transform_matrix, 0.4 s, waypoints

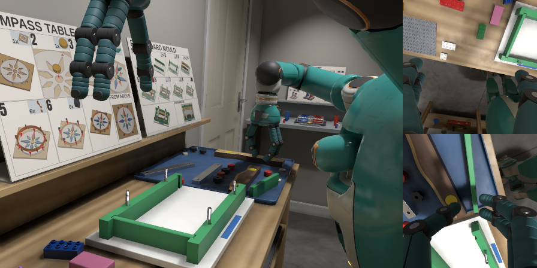R 305 -250 988, 0 0 -100, -88 48 0, 25, tips 0 -22 145, 12 21 147, -12 21 147. L 469 336 1200, 0 0 -100, 0 -100 0, 126, tips 0 75 145, 12 -74 147, -12 -74 147. Base. Camera 298 702 1218, 19 -96 -19, -98 -20 5
right matrix: -0.481 -0.876 0.004 0.305 -0.876 0.481 -0.002 -0.250 0.000 -0.004 -1.000 0.988; gripper: 0.025; thumb: 0.000 -0.022 0.145; index: 0.012 0.021 0.147; middle: -0.012 0.021 0.147
left matrix: 1.000 0.003 0.002 0.469 0.003 -1.000 -0.001 0.336 0.002 0.001 -1.000 1.200; gripper: 0.126; thumb: 0.000 0.075 0.145; index: 0.012 -0.074 0.147; middle: -0.012 -0.074 0.147
base: 0.000 0.000 0.000

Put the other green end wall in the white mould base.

right matrix: -0.414 -0.910 0.001 0.287 -0.910 0.414 0.001 -0.270 -0.001 0.000 -1.000 0.963; gripper: 0.027
left matrix: 1.000 0.003 0.001 0.470 0.003 -1.000 -0.001 0.337 0.001 0.001 -1.000 1.199
